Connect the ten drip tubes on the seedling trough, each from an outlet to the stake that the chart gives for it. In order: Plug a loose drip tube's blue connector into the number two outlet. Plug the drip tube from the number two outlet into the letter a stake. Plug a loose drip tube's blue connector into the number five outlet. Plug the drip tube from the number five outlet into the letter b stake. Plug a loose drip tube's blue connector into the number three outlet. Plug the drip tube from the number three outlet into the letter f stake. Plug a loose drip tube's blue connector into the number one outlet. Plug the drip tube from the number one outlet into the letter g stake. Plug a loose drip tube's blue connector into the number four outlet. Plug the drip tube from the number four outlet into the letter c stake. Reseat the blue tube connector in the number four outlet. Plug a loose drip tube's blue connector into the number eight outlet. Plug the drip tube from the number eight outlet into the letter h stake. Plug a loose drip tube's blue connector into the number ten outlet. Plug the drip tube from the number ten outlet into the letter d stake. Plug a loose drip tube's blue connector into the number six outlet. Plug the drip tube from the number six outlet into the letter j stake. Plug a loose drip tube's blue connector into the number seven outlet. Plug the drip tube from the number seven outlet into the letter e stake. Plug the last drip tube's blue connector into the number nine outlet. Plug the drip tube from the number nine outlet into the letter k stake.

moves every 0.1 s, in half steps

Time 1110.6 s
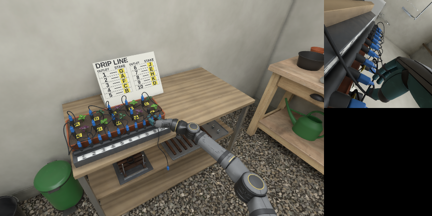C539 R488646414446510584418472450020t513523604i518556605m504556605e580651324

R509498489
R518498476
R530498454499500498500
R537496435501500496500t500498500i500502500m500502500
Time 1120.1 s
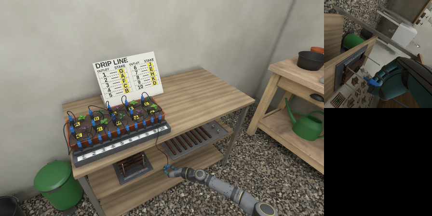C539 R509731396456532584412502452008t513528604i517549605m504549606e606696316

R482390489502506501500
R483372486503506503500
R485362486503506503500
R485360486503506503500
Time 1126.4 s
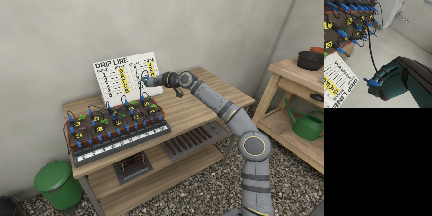C539 R484597424464527589408501462008t512528604i518548605m502549605e571604335

R500500500
hold
R500506500t502516495
R501516502
R499532504
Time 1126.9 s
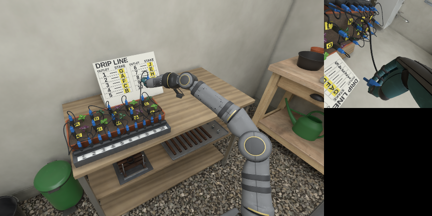C539 R484598424464527589408501462008t512528604i518548605m502549605e572605335

R499548504500502500500
R498564507
R498574509
R497582511
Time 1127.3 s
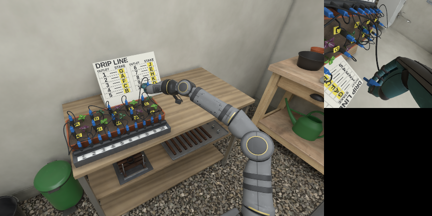C539 R484608425464527589407501463008t513528604i518548605m502549605e574606336

R496586514
R496584514
R496582514
R497572511
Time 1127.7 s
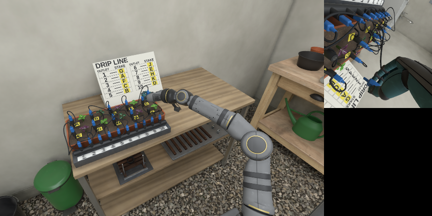C539 R483621427464527589407501463008t513528604i518548605m502549605e577610339

R496558509
R497540505
hold
hold
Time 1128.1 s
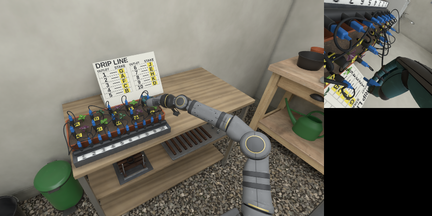C539 R482627428464527589407501463008t513528604i518548605m502549605e578614341

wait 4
R501500502
R501500504
hold
hold
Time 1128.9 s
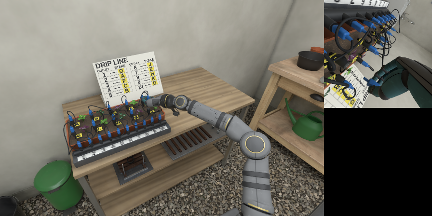C539 R482627428464527589407501463008t513528604i518548605m502549605e578614341

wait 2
R502502499
R502506499
R502508499
R500510500
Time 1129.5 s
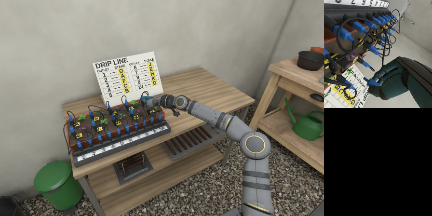C539 R482628428464527589407501463008t513528604i518548605m502549605e578614341

R498510501
R498512499
R498512499
R498512499
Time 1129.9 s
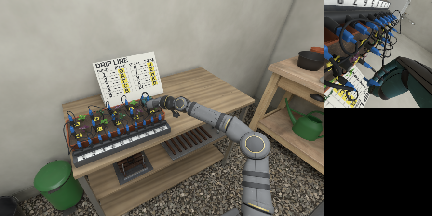C539 R482630428464527589407501463008t513528604i518548605m502549605e578615342

R500512500
R500514500
R500514500
R500512500501500502500
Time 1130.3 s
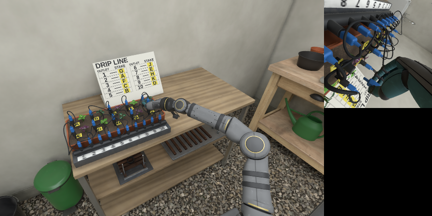C539 R482632428464527589407501463008t513528604i518548605m502549605e579616342

R500512500
R500512500
R498512501
R498512501
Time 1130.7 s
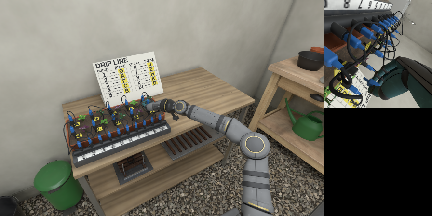C539 R482634428464527589407500463008t513528604i518548605m502549605e579617343

hold
hold
hold
hold
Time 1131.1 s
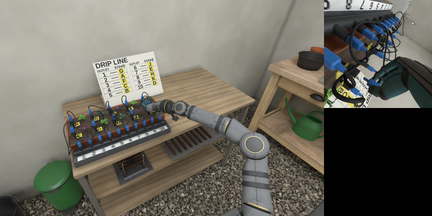C539 R482635428464527589407500463008t513528604i518548605m502549605e579618343

R502504501
R502506501
R502510501
R502510501
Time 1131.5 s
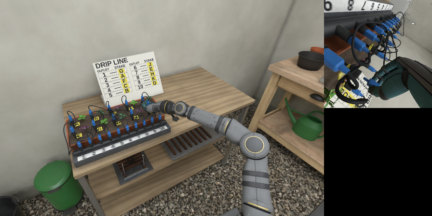C539 R482636428464527589407500463008t513528604i518548605m502549605e580618343

R502510501
R502510501
R502508499
hold
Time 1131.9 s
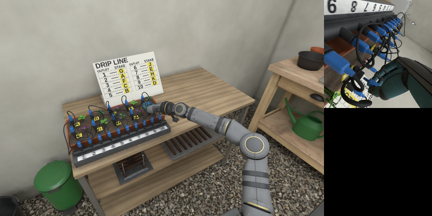C539 R482637429464527589407500463008t513528604i518548605m502549605e580619344

R502502499
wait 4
R500502500
hold
R500504500
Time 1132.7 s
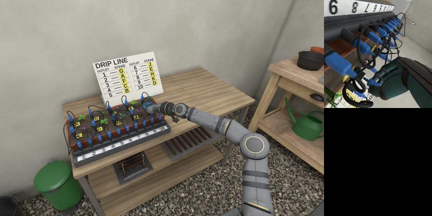C539 R482638428464527589407500463008t513528604i518548605m502549605e580619344

R500504500
R500504500
R500504500
R502504499
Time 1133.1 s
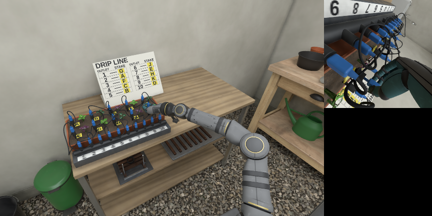C539 R482639428464527589407500463008t513528604i518548605m502549605e580620344

R502506499
hold
R500506500
hold
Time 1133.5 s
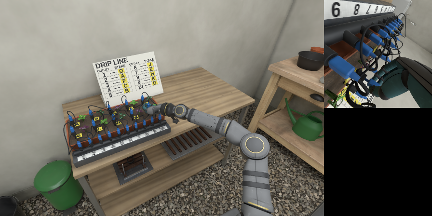C539 R482639428464527589407500463008t512528604i518548605m502549605e581620344

hold
R501504502
hold
hold
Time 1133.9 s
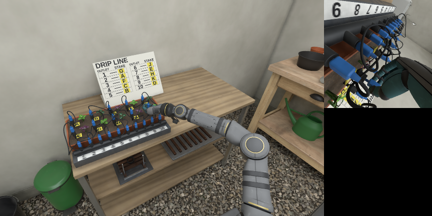C539 R482639428464527589407500463008t512528604i518548605m502549605e581620344

hold
Rt504524489i499485494m502491496
Rt505532483i499479490m502488494
Rt506533482i498479489m501487493
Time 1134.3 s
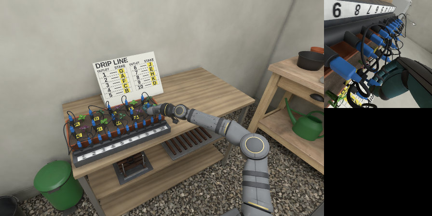C539 R482640428464527589407500463007t512529604i517548605m504549605e581620344

R501504502i498478489m500486493
hold
R501506502
R501508502
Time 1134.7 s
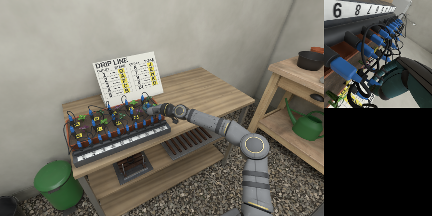C539 R482640428464527589407500463006t512529604i519548605m502549605e581620344

hold
R501510502
R501510502
R501512502
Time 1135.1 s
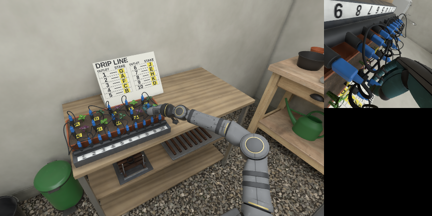C539 R482640428464526590407500463006t512529604i519548605m502549605e581621344

R501512502
R502514501
R502514499
R502516501
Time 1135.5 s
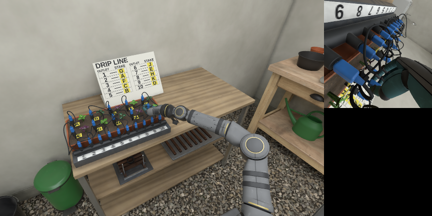C539 R482641428464526590407500463006t511530604i519548605m502549606e581621344

R502518501
R502518501
R502520501t509533482i497477488m503485492
hold
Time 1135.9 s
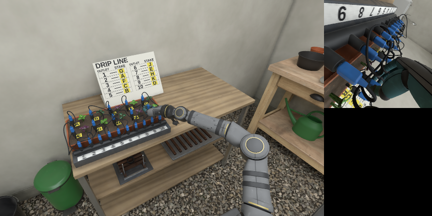C539 R482642428464526590407500463006t511530604i519548605m506549606e581622345

R501518502
R501518502
R501520502
R501520502t507532482m496487493
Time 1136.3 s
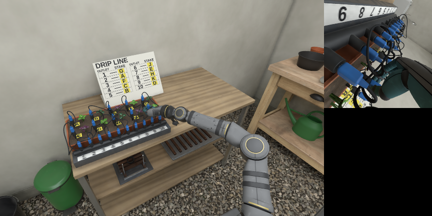C539 R482642428464526590407500463006t510529604i518548605m508549605e581622345

hold
hold
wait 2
R501504502
R501494502
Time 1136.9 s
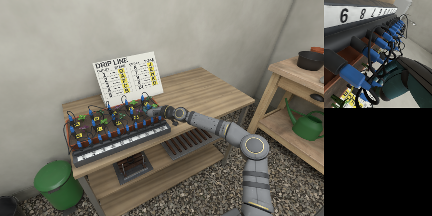C539 R482643428464526590407500463006t507529603i518548605m503549605e582622345

R501492502
R501492502
hold
hold
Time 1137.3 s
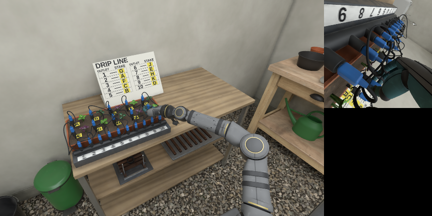C539 R482642428464527589407500463006t509529604i519548605m503549605e581621345

hold
hold
hold
R500500500t503518493i498488495m501493497
Rt499500500i500499500m500499500
